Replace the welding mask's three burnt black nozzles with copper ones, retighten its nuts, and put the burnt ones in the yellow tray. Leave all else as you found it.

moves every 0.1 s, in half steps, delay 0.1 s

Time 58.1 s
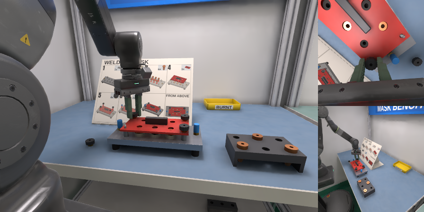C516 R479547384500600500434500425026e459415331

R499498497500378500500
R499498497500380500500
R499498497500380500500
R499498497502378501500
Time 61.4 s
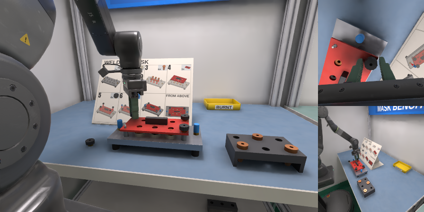C516 R479547384500600500477500597036e459414331

R498500499500620500500
R498498499500622500500
R501498498500622500500
R501498498500620500500
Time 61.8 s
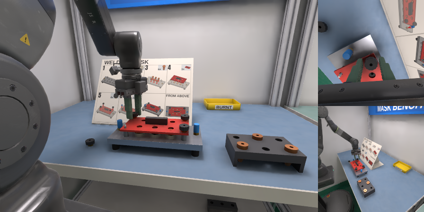C516 R479547384500600500561500579036e459414331

R501500498500620500500
R498500499500622500500
R499498497500622500500
R499498497500620500500
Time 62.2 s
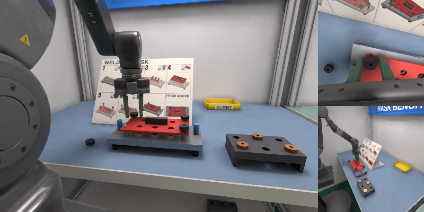C516 R479547384500600500600500502036e459414331

R501498498500620500500
R500500500502622501500
R499500497502622501500
R499498497500620500500
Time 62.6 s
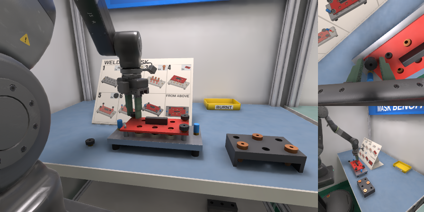C516 R479547384500600500572500431036e459414331

R501498498500620500500
R500500500500622500500
R499500497500622500500
R499498497500620500500
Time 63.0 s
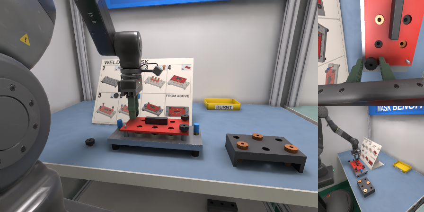C516 R479547384500600500492500400036e459415331

R499498497500618500500
R498498499500602500500
R498498499501578498464
R501500498501544498500
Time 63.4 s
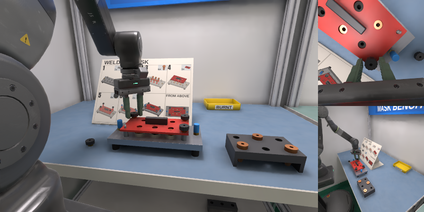C516 R479547384500600499414500449036e459415331

R501500498500516500500
hold
hold
hold
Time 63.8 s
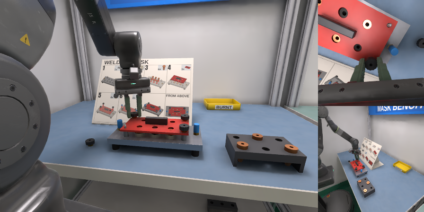C516 R479547384500600500406500467025e459415331

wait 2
R499498497502470501500
R499498497502436501500
R499498497500408500500
R498498499500390500500
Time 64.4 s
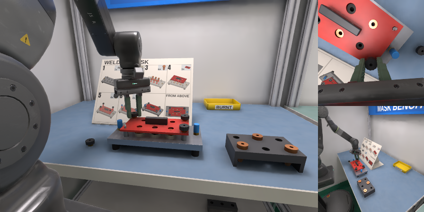C516 R479547384500600500415500447025e459414331

R498498499500382500500
R499498497500380500500
R499498497500378500500
R499498497500378500500
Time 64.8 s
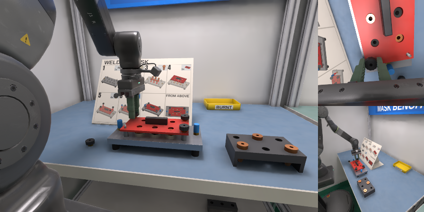C516 R479547384500600500483500401025e459414331

R499498497500380500500
R499498497500380500500
R499498497500378500500
R499498497500378500500
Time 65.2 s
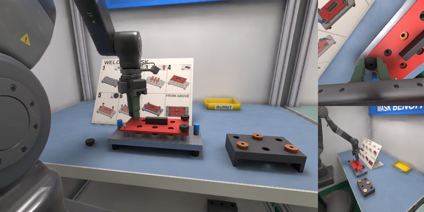C516 R479547384500600500557500418025e459414331

R499498497500378500500
R499498497500380500500
R499498497500380500500
R499498497500378500500
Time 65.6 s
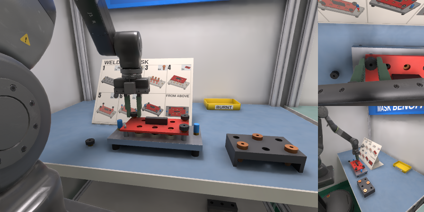C516 R479547384500600500600500505025e459414331

R499498497500378500500
R499498497500378500500
R499498497500380500500
R499498497500380500500
